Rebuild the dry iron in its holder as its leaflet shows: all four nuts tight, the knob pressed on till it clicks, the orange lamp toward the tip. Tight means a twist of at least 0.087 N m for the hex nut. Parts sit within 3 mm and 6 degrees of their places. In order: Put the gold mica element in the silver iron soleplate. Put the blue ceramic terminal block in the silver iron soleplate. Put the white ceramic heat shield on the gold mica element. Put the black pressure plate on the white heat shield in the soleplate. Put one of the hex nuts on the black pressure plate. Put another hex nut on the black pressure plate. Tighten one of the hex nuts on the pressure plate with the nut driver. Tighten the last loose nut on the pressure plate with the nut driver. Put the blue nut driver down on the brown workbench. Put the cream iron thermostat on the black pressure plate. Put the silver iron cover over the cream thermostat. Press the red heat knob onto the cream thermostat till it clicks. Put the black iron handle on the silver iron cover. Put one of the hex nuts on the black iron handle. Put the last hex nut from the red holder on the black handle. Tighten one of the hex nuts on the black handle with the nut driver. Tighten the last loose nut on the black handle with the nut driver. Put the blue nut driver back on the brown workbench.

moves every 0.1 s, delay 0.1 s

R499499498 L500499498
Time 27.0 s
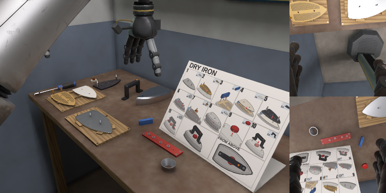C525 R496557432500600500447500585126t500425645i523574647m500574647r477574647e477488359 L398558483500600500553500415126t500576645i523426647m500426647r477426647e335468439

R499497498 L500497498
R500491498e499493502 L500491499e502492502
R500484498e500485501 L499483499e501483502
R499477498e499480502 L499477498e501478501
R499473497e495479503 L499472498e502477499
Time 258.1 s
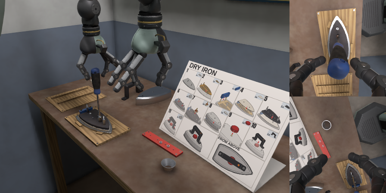C525 R500561403500600500410500457036t500472645i523602630m500526646r477602629e519462337 L451577465500600500415500447041t500531645i523398629m500472646r477398630e394478501

Lt500491500
Lt500493498i500502502m500511497r500501501
Lt500484494i500504504m500527489r500503503
Lt500474488i500506505m500540478r500506505
L499499500500503500500t500473487i500506505m500541477r500508506
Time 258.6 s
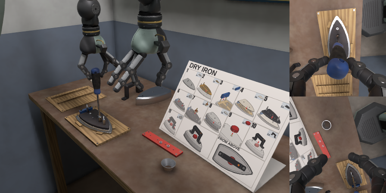C525 R500561403500600500410500457036t500472645i523602630m500526646r477602629e519462337 L451577465500600500415500447028t500524645i523400631m500478646r477399631e394478501

L498499500500523500500t500471486i500506505m500542476r500506505
L498499499500544500500t500472487i500506505r500506505e503487497
L498499499500554500500i500507505r500507504
L499498499500556500500r500505504
L499498500500556500500r500504503e504485495
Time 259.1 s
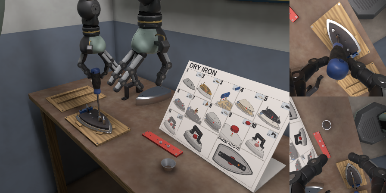C525 R500561403500600500410500457036t500472645i523602630m500526646r477602629e519462337 L451578464500600500400500509027t500523644i523409639m500478646r477410639e395473500

L498498500500555500500i500504502r500506503
L498498501500555500500i500504502r500503502
L497499500500555500500i500504502e504486494
L498499500500556500500i500505502r500502501
L498499500500555500500i500505502r500501500
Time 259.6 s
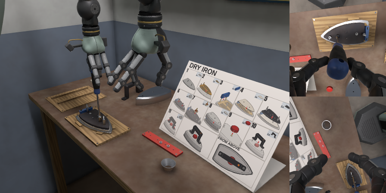C525 R500561403500600500410500457036t500472645i523602630m500526646r477602629e519462338 L451577464500600500459500591027t500523644i523415642m500478646r477414642e397466498

L498499500500555500500i500505502e507485490
L499499500500555500500i500504502r500501500
L499499500500555500500r500504502
L498499500500555499500e507485488
L498499500501555499500r500504502e505490491
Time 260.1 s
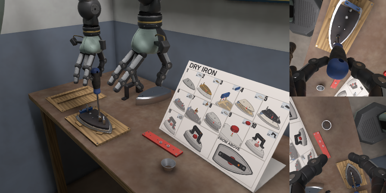C525 R500561403500600500410500457036t500472645i523602630m500526646r477602629e519462338 L451578465500600499558501582027t500523644i523422645m500478646r477418643e399458493

L498498500501555500500e503497496
L499498500500555500500e502500498
L499499500500555500500e502498498
L498499499500555500500r500502501e501501500
L498499499500555499500
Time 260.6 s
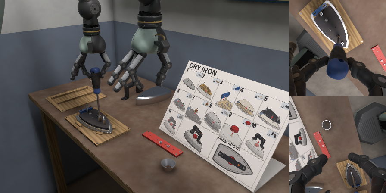C525 R500561403500600500410500457036t500472645i523602630m500526646r477602629e519462338 L451577465499600500600501491027t500523644i523422645m500478646r477421645e401454490

L499499500500555499500e500500500
L499499500500556500500e501502500
L499499500500555500500e500502501
L498499500500556500500e500502501
L498499499500555500500e500501500
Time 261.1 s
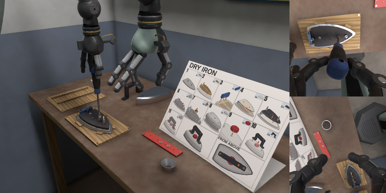C525 R500561403500600500410500457036t500472645i523602630m500526646r477602629e519462338 L451577465499600500542501409027t500523644i523422645m500478646r477422645e401454490

L499499500500556500500
L499499500500555500500
L498499499500551500500
L498499500500532500500
hold
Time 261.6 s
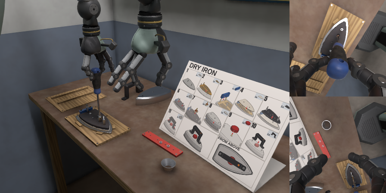C525 R500561403500600500410500457036t500472645i523602630m500526646r477602629e519462337 L451577465500600501448501415027t500523644i523422645m500478646r477422645e403451486

hold
L498499500499500500500
hold
hold
Lt500479491m500534484
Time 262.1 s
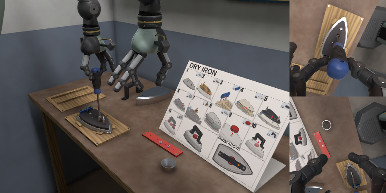C525 R500561403500600500410500457036t500472645i523602630m500526646r477602629e519462338 L451577465500600500445500417027t500523644i523422645m500478646r477422645e403450486

Lt500493498m500512497
Lt500501500m500500501
Lm500499500
hold
Lt500500499m500500499
Lt500502500m500498500
Lt500507500i500492496m500494500r500492496
Lt500508500i500484491m500493500r500486492
Lt500506500i500481488m500495500r500486492
Li500485490r500487491
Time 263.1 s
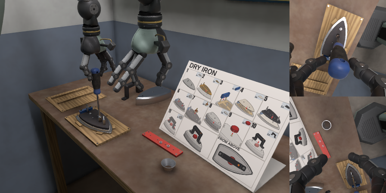C525 R500561403500600500410500457036t500472645i523602630m500526646r477602629e519462338 L451577465499600500445500417041t500529645i523415642m500471647r477416642e403450486

Li500490492r500488491
L499499500500496499500i500494495r500491492
L499499499500477499500i500496497r500494495
L498499499500456500500r500497497
L498500500500446500500
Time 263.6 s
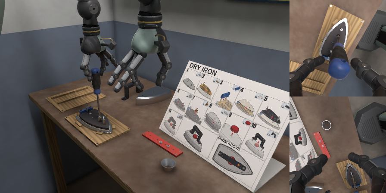C525 R500561403500600500410500457036t500472645i523602630m500526646r477602629e519462338 L451577465500600500457500410046t500532645i523398630m500469647r477400631e402451487

L498500501500445500500e497513509
L498499500500445500500
L499499499500446500500
L499499500500445500500
L499499500500445500500
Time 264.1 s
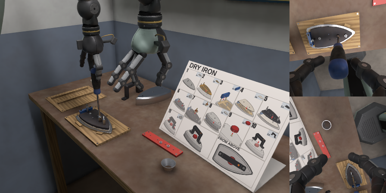C525 R500561403500600500410500457036t500472645i523602630m500526646r477602629e519462338 L451577465500600500556500417046t500532645i523398629m500469647r477398629e399459493

L498500500500445500500
L498500500500445500500
L498499500500445500500e497512505
L498499500500445501500
L499499499500445501500
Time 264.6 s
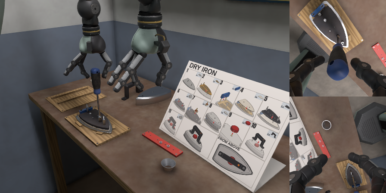C525 R500561403500600500410500457036t500472645i523602630m500526646r477602629e519462338 L451577465500600499600500507046t500532645i523398629m500469647r477398629e396467498

L499499499501444500500
L498500500501444500500
L498500500500445500500
L498499500500445500500e499503501
L499499500500445500500e501497499
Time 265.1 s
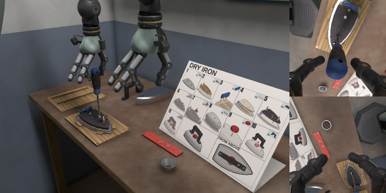C525 R500561403500600500410500457036t500472645i523602630m500526646r477602629e519462337 L451577465500600500544500590046t500532645i523398629m500469647r477398629e394476501

L499499499500445500500e500501501
L498500499500445500500e501501500
L498500500500445500500
L498500500500445500500e501499499
L498499500500444500500e501498499
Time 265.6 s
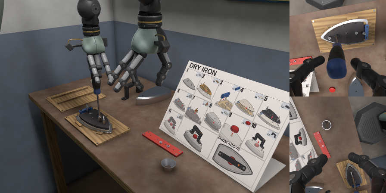C525 R500561403500600500410500457036t500472645i523602630m500526646r477602629e519461338 L451577465500600500445500583046t500532645i523398629m500469647r477398629e394476501

L498499500500445500500e501499499
L498499499500445500500e501500499
L499499499501445500500
L499499499501445500500e500511501
L498500500500449499500e499501501
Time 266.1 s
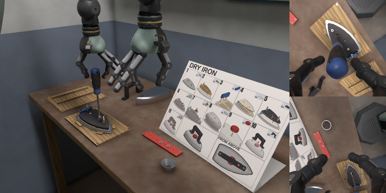C525 R500561403500600500410500457036t500472645i523602630m500526646r477602629e519462338 L451577465500600500400500493046t500532645i523398629m500469647r477398629e395476501

L498500500500468499500
L499499500500489500500e502497498
hold
Lt500499500m500502500
Lt500495500m500505500
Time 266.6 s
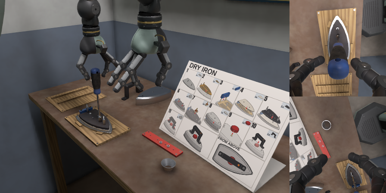C525 R500561403500600500410500457036t500472645i523602630m500526646r477602629e519462337 L451578465500600500416500447046t500532645i523398629m500469647r477398629e395476501

Lt500492500m500509500
Lt500489500m500511500
L498499500t500489500m500511500
Lt500494499i500501501m500510497r500501501
Lt500485494i500503503m500526488r500502502
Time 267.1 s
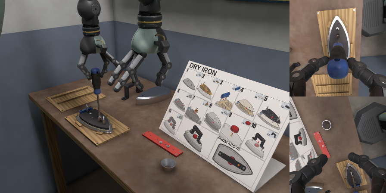C525 R500561403500600500410500457036t500472645i523602630m500526646r477602629e519462337 L451577465500600500415500447029t500524645i523398629m500478647r477398629e395476501

Lt500475488i500506505m500539477r500505504
L498499500500504500500t500473487i500508506m500540477r500506505
L498499499500523500500t500471487i500506505m500541477r500506505
L498498499500544499500t500472487i500506505r500506505e503489497
L498498499500554499500i500507504r500507505
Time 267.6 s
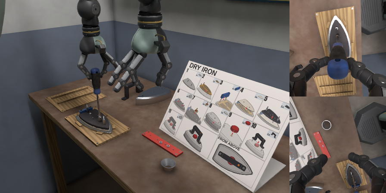C525 R500561403500600500410500457036t500472645i523602630m500526646r477602629e519462337 L451578465500600500408500460025t500523644i523405635m500480646r477404634e395475501

L499499500500555500500i500505504r500507504e504485495
L499499500500555500500i500505503r500507504
L499499500500555500500i500506504r500507504
L498499500500555500500i500504502r500507504e505485493
L498499500500555500500
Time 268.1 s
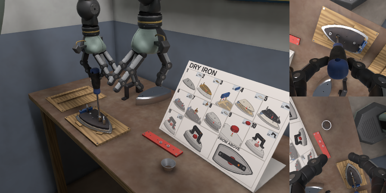C525 R500561403500600500410500457036t500472645i523602630m500526646r477602629e519462338 L451578464501600500419501558025t500523644i523413641m500480646r477413640e396468499

L499498500500555500500i500501500r500506503
L498498500500555500500i500503501r500505503e507486490
L499498500500555500500i500504502r500504502
L498499499500555500500i500505502e507484488
L498499500500556500500
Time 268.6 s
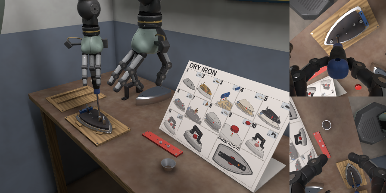C525 R500561403500600500410500457036t500472645i523602630m500526646r477602629e519462338 L451577464500600499509501600025t500523644i523418643m500480646r477421645e399459494

L498498500500555500500e504492493
L499498500500555499500e503496496
L499499500500556499500e502499498
L498499500500555500500e502499498
L498499500500555500500e501502500
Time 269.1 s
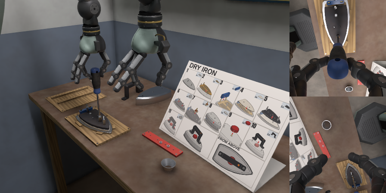C525 R500561403500600500410500457036t500472645i523602630m500526646r477602629e519462338 L451577464500600499591500542025t500523644i523422645m500480646r477423645e401454490

L499499500500555500500e501502500
L499499500500556500500e501502500
L498499500500556499500e501500499
L498499499500555499500e501499499
L498499499500555500500e501502500
